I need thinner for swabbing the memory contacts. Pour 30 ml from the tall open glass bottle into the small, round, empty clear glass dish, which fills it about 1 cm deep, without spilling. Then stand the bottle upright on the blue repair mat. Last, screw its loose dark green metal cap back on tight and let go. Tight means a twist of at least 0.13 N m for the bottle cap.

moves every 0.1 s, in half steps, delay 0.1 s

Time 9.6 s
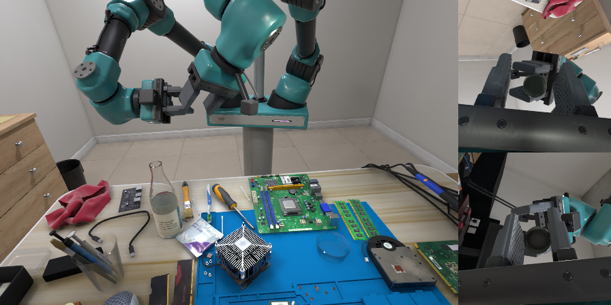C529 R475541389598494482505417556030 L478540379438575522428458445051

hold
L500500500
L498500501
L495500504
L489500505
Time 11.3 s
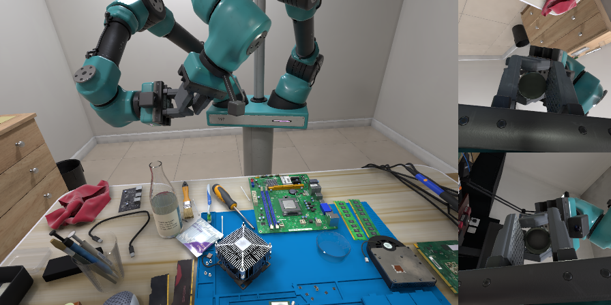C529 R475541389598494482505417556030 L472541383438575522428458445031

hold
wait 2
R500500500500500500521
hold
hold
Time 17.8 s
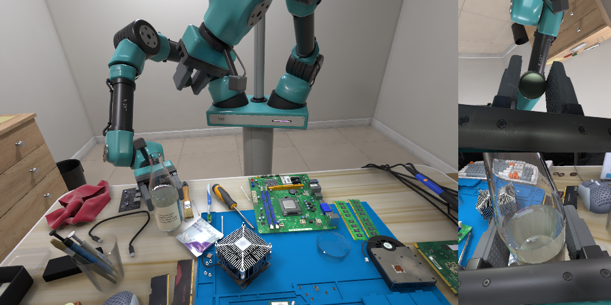C529 R460585360547509412412500453061 L473530383438575522428458445030

R581466496504504492500
R594486497508504487500
R596494497510504483500
R596500497513504481500
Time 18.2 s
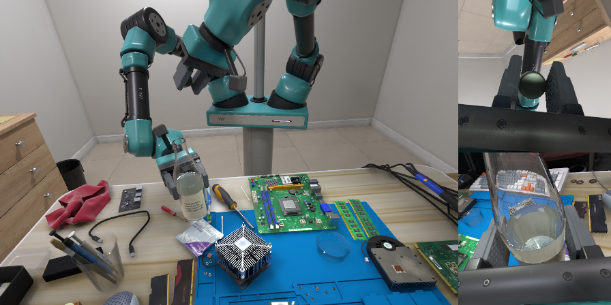C529 R477579359545510411411508456061 L473530383438575522428458445030

R599500498515504477500
R595500498516504474500
R598498496517504473500
R595498495519504474500
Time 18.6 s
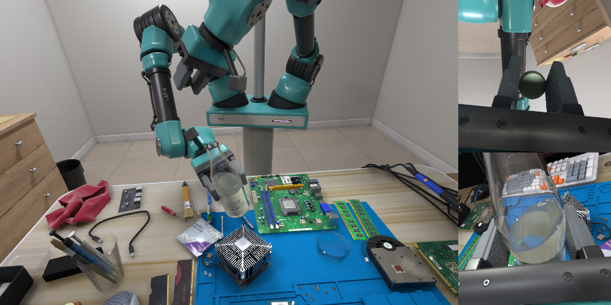C529 R498579358544512411413529461061 L473530383438575522428458445030

R598500499520504473500
R598500499521504470500
R596498497521504470500
R596502497521504470500
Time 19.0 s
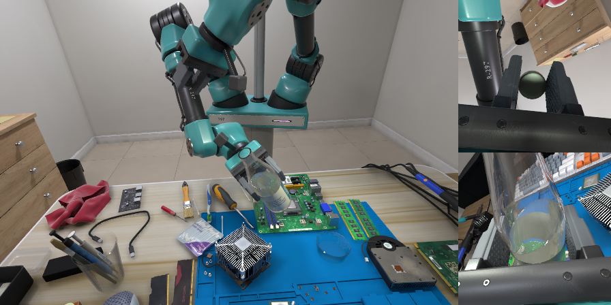C529 R519579357544517412420553470061 L473530383438575522428458445030

R592502498520504473500
R582506498519502474500
R576510499517502476500
R568512498516502478500
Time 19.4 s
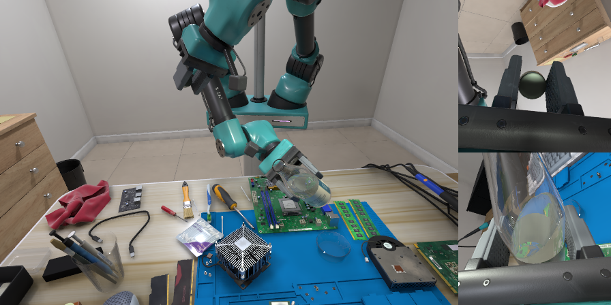C529 R538581357546520414433571481061 L473530383438575522428458445030

R563514499516502481500
R553514499513502483500
R550516501513502483500
R544514500511502485500
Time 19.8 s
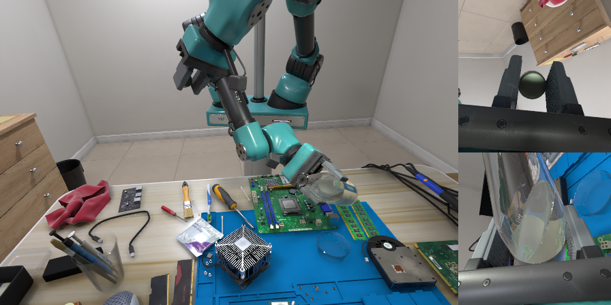C529 R552584356548523415443582491061 L473530383438575522428458445030

R539514499511500487500
R536514499509500489500
R533512498507500490500
R532514499507500490500
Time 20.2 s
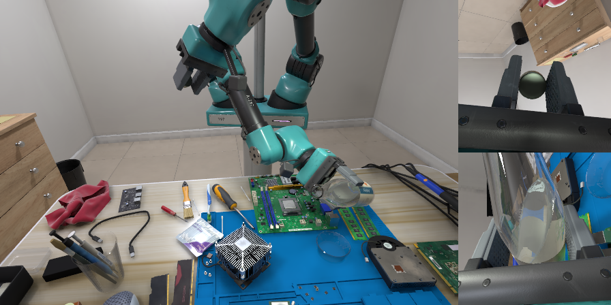C529 R560588356549525417451587497061 L473530383438575522428458445030

R527510500507500490500
R523510501506500491500
R523510501504500492500
R520510500505502494500
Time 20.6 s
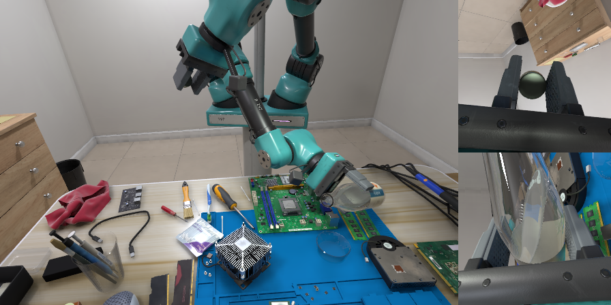C529 R566590356551526418457590502061 L473530383438575522428458445030

R517508500505502494500
R517508500505500494500
R516508501504500495500
R514504499504500495500
